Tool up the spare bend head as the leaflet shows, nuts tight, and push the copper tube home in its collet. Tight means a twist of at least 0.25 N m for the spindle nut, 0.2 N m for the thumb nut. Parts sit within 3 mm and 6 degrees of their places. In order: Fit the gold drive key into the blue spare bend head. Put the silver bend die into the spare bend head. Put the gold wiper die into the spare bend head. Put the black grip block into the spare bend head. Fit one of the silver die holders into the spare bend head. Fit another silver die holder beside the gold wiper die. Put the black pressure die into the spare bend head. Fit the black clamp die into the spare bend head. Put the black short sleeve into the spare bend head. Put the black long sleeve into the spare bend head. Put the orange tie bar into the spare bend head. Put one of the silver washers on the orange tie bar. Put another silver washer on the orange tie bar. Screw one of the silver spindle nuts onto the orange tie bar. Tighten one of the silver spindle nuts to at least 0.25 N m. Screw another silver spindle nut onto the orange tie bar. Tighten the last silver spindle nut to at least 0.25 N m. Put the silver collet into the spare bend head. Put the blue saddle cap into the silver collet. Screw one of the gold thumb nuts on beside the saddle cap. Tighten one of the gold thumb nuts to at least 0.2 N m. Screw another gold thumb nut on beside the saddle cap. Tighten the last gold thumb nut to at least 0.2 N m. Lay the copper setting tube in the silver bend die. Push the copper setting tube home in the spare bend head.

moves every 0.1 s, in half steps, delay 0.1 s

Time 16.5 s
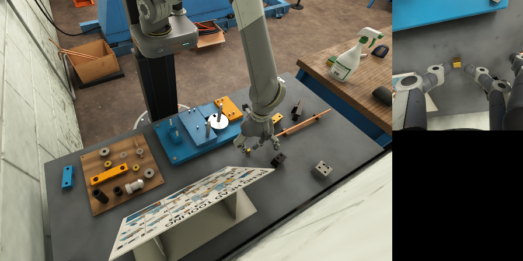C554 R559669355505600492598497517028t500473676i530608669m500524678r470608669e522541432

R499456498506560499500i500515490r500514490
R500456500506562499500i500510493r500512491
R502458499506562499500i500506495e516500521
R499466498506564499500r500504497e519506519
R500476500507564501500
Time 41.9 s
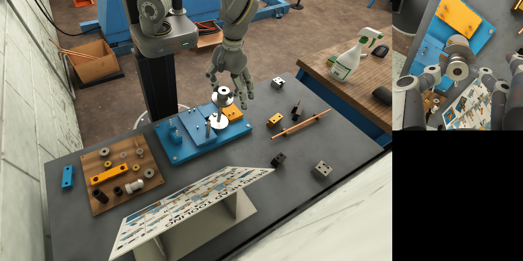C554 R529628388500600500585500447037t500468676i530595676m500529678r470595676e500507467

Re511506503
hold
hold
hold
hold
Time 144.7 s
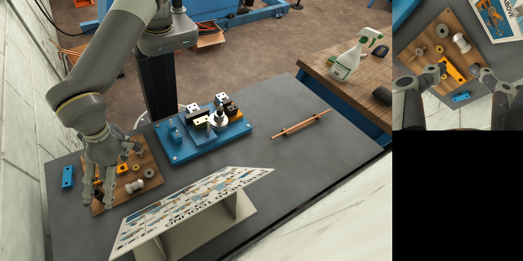C554 R440643316500600501477501403041t500467676i530624657m500531678r470625657e476546400

R430506444498508501500
R443508451497506499500
R463518468497504499500
R481526485
R496518493
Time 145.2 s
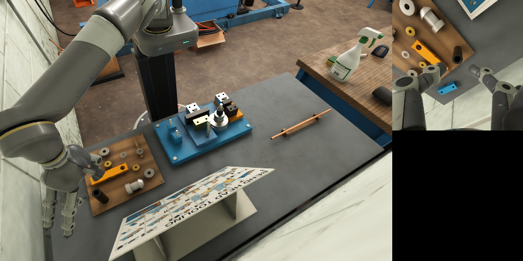C554 R424648303500600501471501404041t500467676i530624657m500531678r470625657e461560392

R501504497
hold
hold
R502512504
R501528506
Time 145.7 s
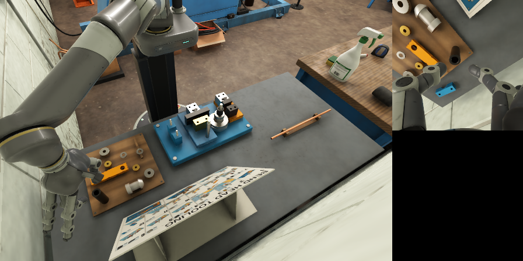C554 R424649303500600500471500404041t500467676i530624657m500531678r470625657e462560392

R501538506
R500540504e511518494
R502538504
R503532501
R500522500
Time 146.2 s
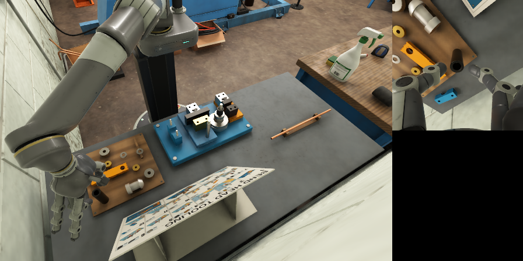C554 R425659304500600500471500404041t500467676i530624657m500531678r470624657e463564391

R498516501
R500508500
hold
hold
hold
Rt500508500m500491500
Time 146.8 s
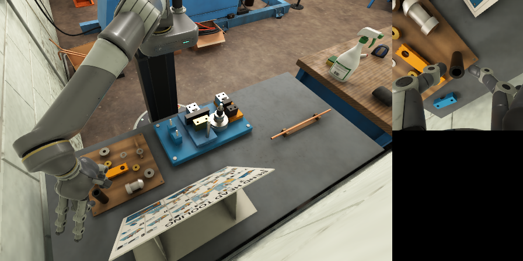C554 R425662304500600500471500404041t500467676i530624657m500531678r470624657e463565391

Rt500511500m500488500
Rt500511500m500488500
Rt500501500m500498499
Rt500503498i500498502m500493496r500498501
Rt500509496i500495504m500484493r500495505
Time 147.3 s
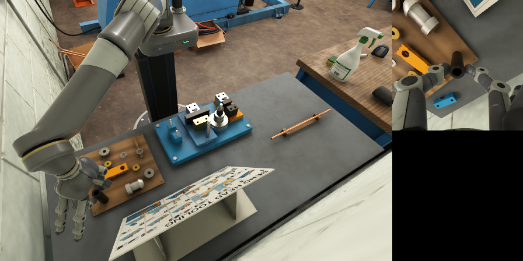C554 R425662304500600500471500404025t500474676i530624657m500522678r470624658e463565391

Rt500513495i500493506m500480492r500491507
R500496500i500492506r500492506
R501482502t500514495i500492506m500481493r500492506
R507464505i500492506r500492505
R528454519500498500500i500492505r500492505
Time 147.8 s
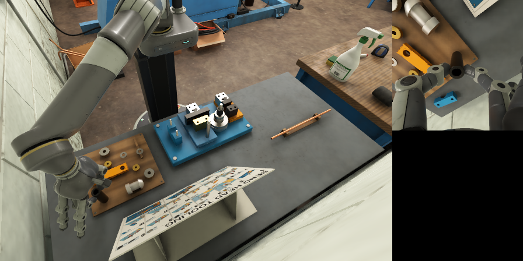C554 R425659305500600500471500404022t500475675i530613666m500520677r470611668e464563391

R552454534500496500500t500513496i500492505r500492505
R574456547501494502500i500492505r500492505
R586458556501494502500i500492505
R592460562502494499500i500492504
R590460563502492499500i500492504e567436558
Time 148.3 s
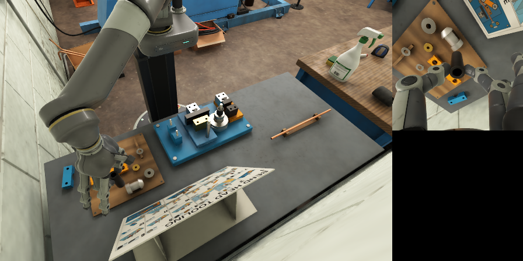C554 R445647318500600499476499403021t500476675i530601673m500521677r470600674e481543403

R587460562503492501500
R590460563503492501500
R589460562503492501500
R588462560503492501500
R591462561502492499500
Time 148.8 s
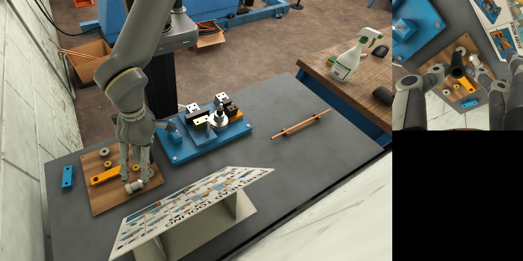C554 R470637335500600499483499401021t500476675i530595676m500521677r470600675e495527421

R591462561502492499500e536460569
R589462562503492501500
R591462561503492501500
R591460561503492501500
R590460563502494499500
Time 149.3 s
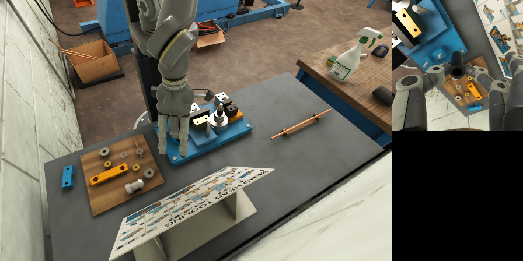C554 R497625353500600500492500400021t500476675i530595676m500521677r470600675e503516441

R588462560502494499500
R580464553503494501500
R566476544503496501500e511490542
R553492535502496499500
R532510522
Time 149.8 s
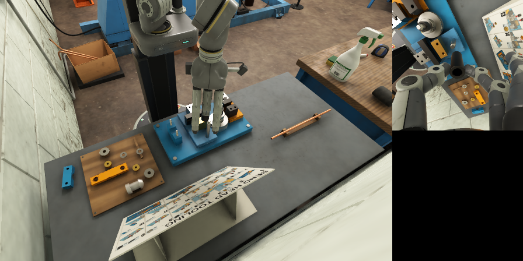C554 R515619366500600500496500400021t500476675i530595676m500521677r470600675e504511455

R511520508500498500500
R501516502
R500506500
hold
hold
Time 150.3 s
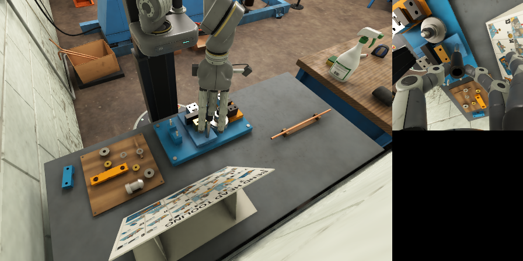C554 R517623367500600500497500400021t500476675i530595676m500521677r470600675e506511455

hold
R498500501
R499502503499500498500
R501504502498500496500
R500504500498500496500
R498504501
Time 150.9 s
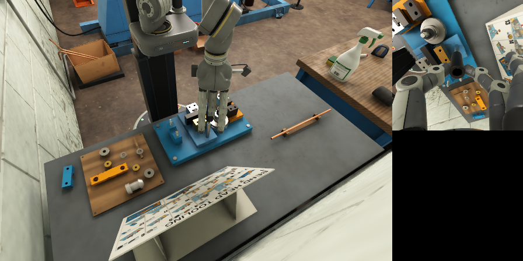C554 R517624367502600499497499400021t500476675i530595676m500521677r470600675e505511455

R498506501
R500508500
R500508500
R500508500
R500508500
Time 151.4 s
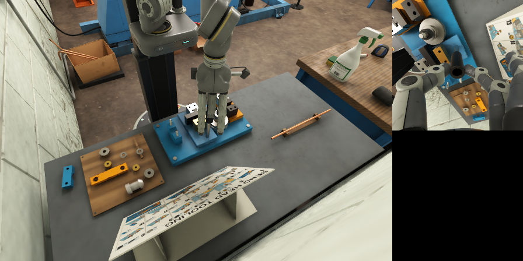C554 R517626367502600499497499400021t500476675i530595676m500521677r470600675e506512455

R500506500
R500506500
R500506500
R500508500
R500508500
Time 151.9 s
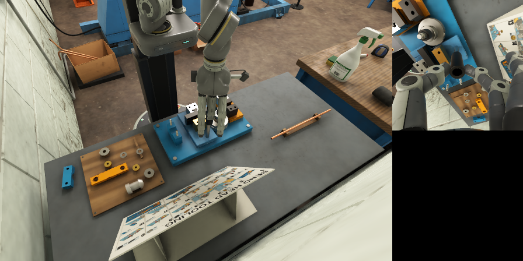C554 R517629367502600499496499400021t500476675i530595676m500521677r470600675e507512454

R500508500
hold
hold
hold
R498508501
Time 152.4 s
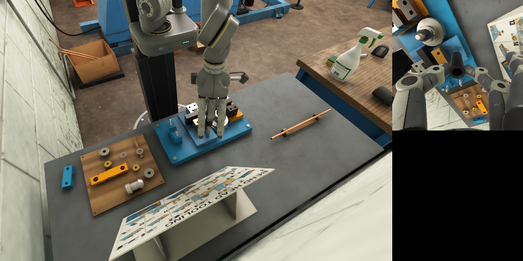C554 R517630367502600499497499400021t500476675i530595676m500521677r470600675e507513453

R498522501
R500532500
R500536500
R498540501497500499500
R498540501
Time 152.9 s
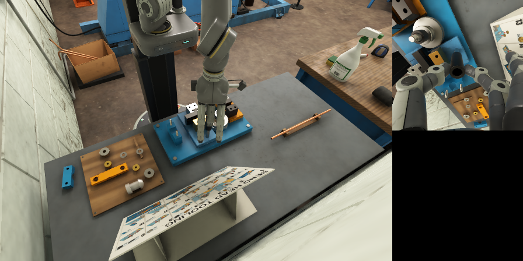C554 R517639367502600499497499400021t500476675i530595676m500521677r470600675e510516450

R500538500
R500538500e519520488
R500534500e517518489
R500526500
R500518500
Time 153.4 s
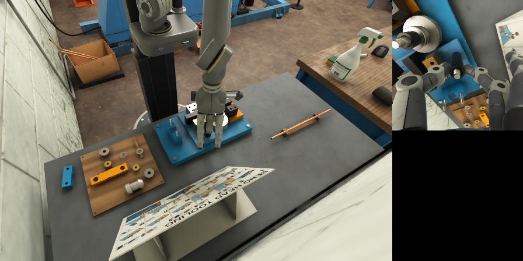C554 R517650367502600498497498400021t500476675i530595676m500520677r470600675e513520446

R499514498
hold
R500500500
hold
hold
R500500500t500507498m500491497
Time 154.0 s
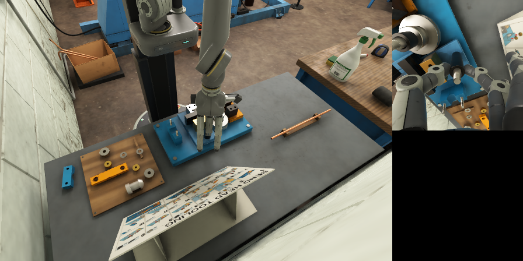C554 R517652367502600498497498400022t500475675i530595676m500521677r470600675e514521446

Rt500501500m500499500
Rt500498500m500501500
R500496500t500497500m500502500
R500486500t500496500m500503500
R498476501m500503500
R498482501i500505497m500503500r500504497
Ri500516491m500503500r500514491
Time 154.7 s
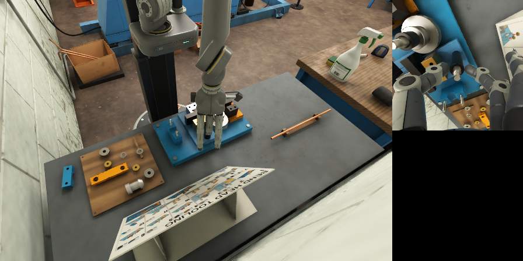C554 R517648367502600498496498400030t500471676i530595676m500525678r470600675e513519447

Rt500499500i500520488m500503500r500519487
Ri500519488r500516489
R500498500t500499500i500510493r500511492
Rt500490503i500500499m500510503r500501499
Rt500470507i500488508m500529506r500488509
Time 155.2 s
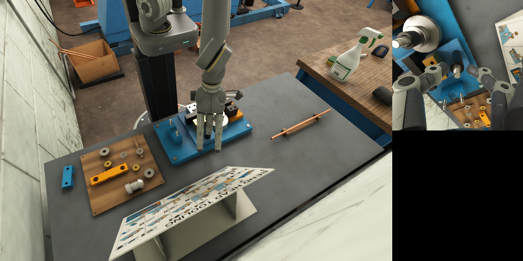C554 R517648367502600498497498400035t500470676i530618662m500528678r470621660e513519447

Rt500451504i500479513m500543504r500476515
Rt500448497i500477513m500551497r500476514
Rt500465494r500481509
Rt500481495m500520495
Rt500489497
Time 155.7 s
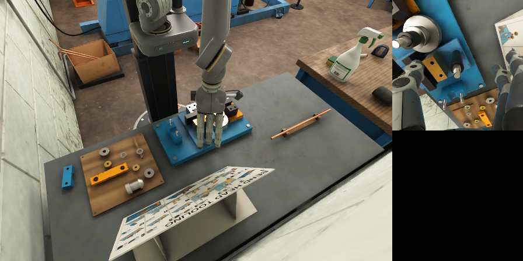C554 R517648367502600498497498400149t500414678i530593677m500587680r470593677e513519447

hold
R498496501t500502499i500495501m500497500r500495501
R497474499500498500500t500512500i500487501m500488500r500487501
R491452496500494500500i500488500r500488500
R467454486501490502500t500509499i500490499m500490499r500490499
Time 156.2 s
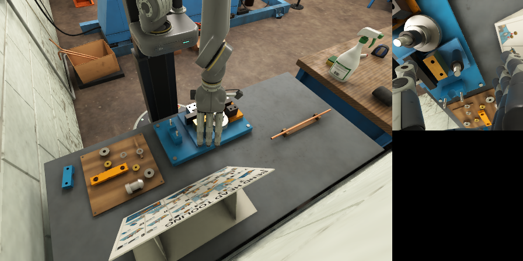C554 R516644366502600498498498400143t500415677i530582679m500582679r470581679e510517449

R438468472501488502500t500507499i500490499m500490499r500490499
R413496460501488502500t500506500i500489500m500489500r500489500
R402518457503486501500t500506499i500488500m500488500r500488500
R401528455502484499500t500507499i500488500m500488500r500488500e474518442
R400526456500486500500t500508499i500488500m500488500r500489500
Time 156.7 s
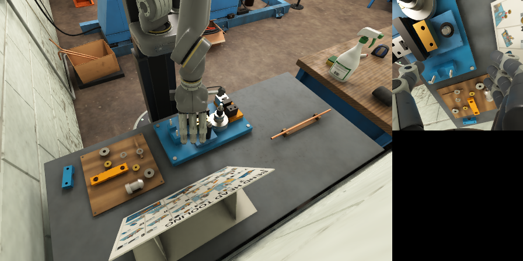C554 R495641357501600499511499401116t500426676i530565678m500565678r470564678e501517438

R399526458499486503500t500509500i500488500m500488500r500488500
R398526457499484503500t500510500i500488500m500488500r500488500
R399528458500484500500t500510500i500488500m500488500r500488500
R401528457500484500500t500511500i500488500m500488500r500488500
R400526456498484501500t500511500i500488500m500488500r500488500
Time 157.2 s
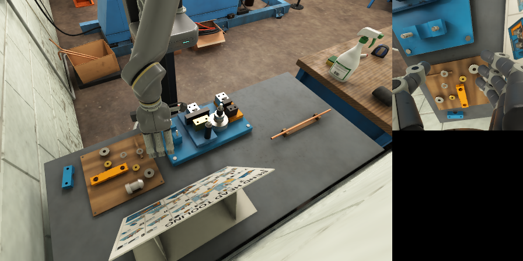C554 R467649345501600500526500403085t500438676i530547678m500547678r470546678e489524421

R400526456498484501500t500511500i500488500m500488500r500488500e453536446
R400528456498486501500t500511500i500490500m500490500r500495500
R401528455498486501500t500512500i500495500m500495500r500495500
R402526457498488501500t500512500i500497500m500497500r500496500
R407524461498488501500t500512500
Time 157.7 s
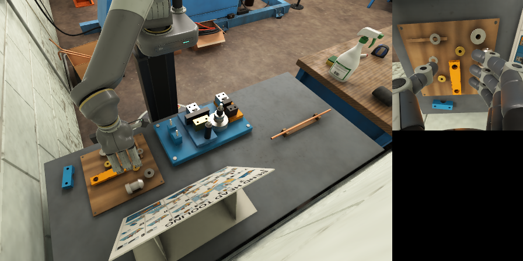C554 R439657333500600501540501408055t500454676i530532678m500533678r470534678e474536406

R419522466498490501500t500501500r500499500
R433522472498494501500t500503499i500497499m500497499r500497499
R457526482498496501500t500504500i500499500m500499500r500499500
R479530491498496501500t500505500
R495520496t500505500
